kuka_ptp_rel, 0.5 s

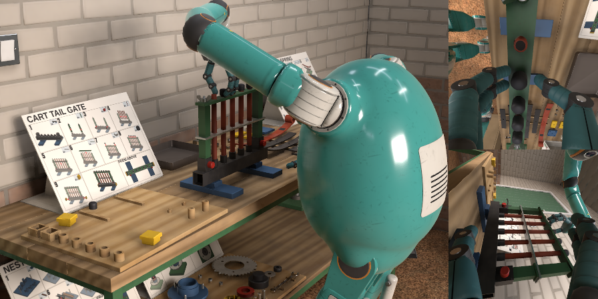R joints 68 79 -124 115 46 71 -10, 287 -174 963, 23 95 21, -24 -16 96, 126, tips 0 -75 146, 12 74 147, -12 74 147. L joints 119 41 -83 81 -60 93 67, 443 22 1151, -4 -3 -100, 100 2 -4, 33, tips 0 24 145, 12 -25 146, -12 -28 146. Torso joints 488. Base. Camera -721 1568 1523, 58 -77 -28, -80 -60 -1

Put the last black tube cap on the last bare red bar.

L: PTP_REL {A1 0.40, A2 -0.05, A3 0.21, A4 -0.61, A5 0.32, A6 0.64, A7 -0.24}
L: GRIP(40.0)
L: SET_thumb({thumb_x 0.0, thumb_y 3.9, thumb_z 0.1})
L: SET_index({index_x 0.0, index_y -2.0, index_z 0.1})
L: SET_middle({middle_x 0.0, middle_y 0.4, middle_z 0.1})
